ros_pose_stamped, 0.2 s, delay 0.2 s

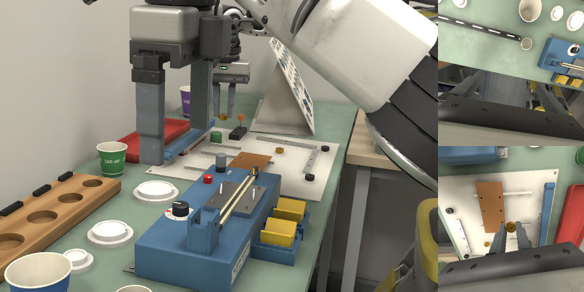R 459 -267 957, 0 -1 -100, 98 17 0, 20. L 303 394 1112, 0 0 -100, 0 -100 0, 110. Base. Camera 122 837 1261, 28 -90 -32, -95 -31 4
right_pose: {position: {x: 0.4591, y: -0.2666, z: 0.9566}, orientation: {x: 0.643, y: 0.766, z: -0.004, w: 0.002}}
right_gripper: {position: 0.0203}
left_pose: {position: {x: 0.3025, y: 0.3935, z: 1.1122}, orientation: {x: 1.000, y: 0.001, z: 0.000, w: 0.000}}
left_gripper: {position: 0.1100}
base: {forward: 0.0000, left: 0.0000, turn_left: 0.000}

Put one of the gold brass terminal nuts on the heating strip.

right_pose: {position: {x: 0.4146, y: -0.2002, z: 0.9556}, orientation: {x: 0.624, y: 0.781, z: -0.002, w: -0.001}}
right_gripper: {position: 0.0005}
left_pose: {position: {x: 0.3026, y: 0.3933, z: 1.1123}, orientation: {x: 1.000, y: 0.001, z: 0.000, w: 0.000}}
